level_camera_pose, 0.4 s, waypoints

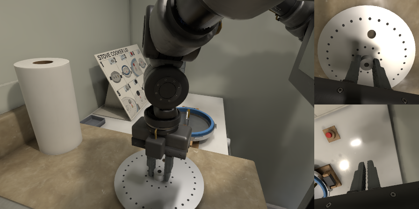R 143 231 917, 0 100 0, 38 0 92, 6. L 18 304 291, 1 100 0, 94 -1 -35, 25. Base. Camera 391, 2 43 90, 100 -4 0
R536558479500600500538500592006 L504576323501600500594499465025 B500500500

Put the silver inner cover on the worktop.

R536558479500600500538500592008 L505576323500600500594499465000
